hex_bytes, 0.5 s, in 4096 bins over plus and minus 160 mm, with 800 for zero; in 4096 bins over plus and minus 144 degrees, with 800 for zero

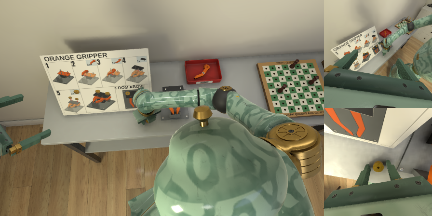R -68 977 343, 0 100 0, 86 0 51, 46. L -329 527 194, 55 57 60, 67 13 -73, 110. Base. Camera 993, -1 93 38, 100 1 0

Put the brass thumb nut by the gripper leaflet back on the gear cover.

7FA7FB81E800800800D70800800800800800800000800800800
